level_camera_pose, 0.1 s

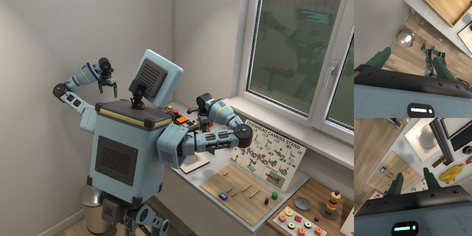R 153 1050 1458, 0 100 0, -17 0 98, 53. L -456 964 1760, -1 100 1, 88 1 -47, 110. Base. Camera 1370, 0 55 83, 100 0 0
R538763614500600500483500598053 L386741690499600501588501453110 B500500500

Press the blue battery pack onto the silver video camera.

R545770608500600500497500600053
